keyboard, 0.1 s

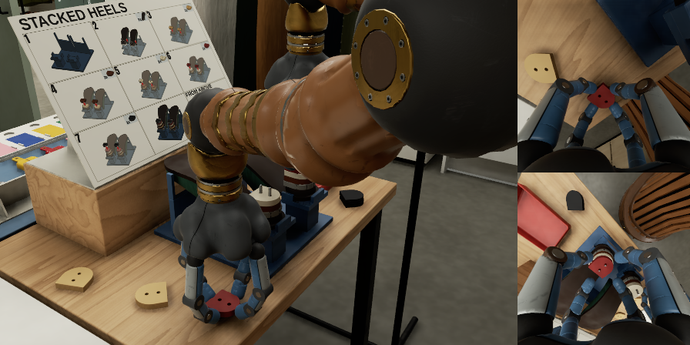R 75 372 844, 1 100 0, -57 1 -82, 61, tips 0 -40 179, 40 0 179, 0 40 179, -40 0 179. L -54 506 609, 0 100 0, 56 0 83, 39, tips 0 29 179, 31 0 179, 0 -30 178, -29 0 178. Camera 529, 0 44 90, 100 1 0

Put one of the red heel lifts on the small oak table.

R> f5 L> f2 x15 thumb 0 -1 0 index 0 1 0 ring -1 -1 0
